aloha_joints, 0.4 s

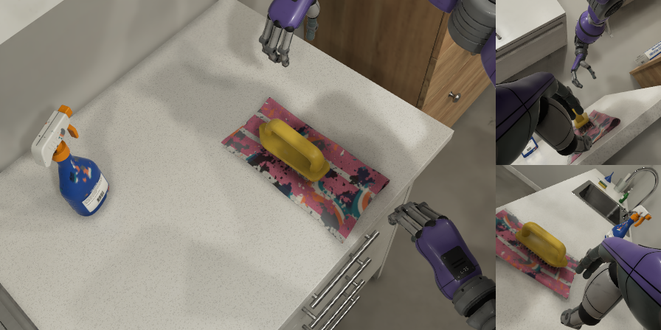R joints -18 100 52 46 128 -92 -78, 413 -602 146, 0 0 -100, 70 72 0, 62, tips 15 8 124, 21 85 125, 4 85 125, -12 86 122. L joints 64 3 -89 131 -19 -62 49, 253 -262 73, 34 -64 -69, -32 61 -72, 35, tips 15 -22 124, 21 -72 125, 4 -72 125, -12 -72 122. Torso joints 406. Camera 455 91 883, 6 -52 -85, -100 3 -9
[1.110, 0.047, -1.548, 2.283, -0.331, -1.078, 0.862, 0.36, 0.015, -0.022, 0.124, 0.021, -0.072, 0.125, 0.004, -0.072, 0.125, -0.012, -0.072, 0.122, -0.322, 1.748, 0.909, 0.801, 2.237, -1.606, -1.370, 0.64, 0.015, 0.008, 0.124, 0.021, 0.085, 0.125, 0.004, 0.085, 0.125, -0.012, 0.086, 0.122, 0.406]

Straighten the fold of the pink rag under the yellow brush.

done
